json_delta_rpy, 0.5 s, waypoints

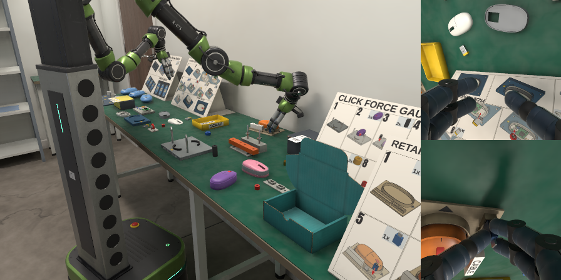R 510 -496 35, -27 44 -86, -94 -31 14, 0, tips 0 -8 145, 12 7 147, -12 8 147. L 530 175 204, -8 -48 -87, 48 75 -46, 28, tips 0 23 145, 12 -22 146, -12 -22 146. Base. Camera -686 -1239 505, 69 64 -35, 67 -74 -5

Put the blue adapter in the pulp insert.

{"right": {"position": {"x": 0.1, "y": -0.5, "z": -5.3}, "rotation": {"roll": 0.0, "pitch": 0.0, "yaw": -0.1}, "thumb": {"thumb_x": 0.0, "thumb_y": 4.5, "thumb_z": -2.2}, "index": {"index_x": 0.0, "index_y": -2.5, "index_z": -1.1}, "middle": {"middle_x": 0.0, "middle_y": -6.0, "middle_z": -3.0}}, "left": {"thumb": {"thumb_x": 0.0, "thumb_y": 0.2, "thumb_z": 0.1}, "index": {"index_x": 0.0, "index_y": -0.3, "index_z": 0.1}, "middle": {"middle_x": 0.0, "middle_y": -0.3, "middle_z": 0.1}}}
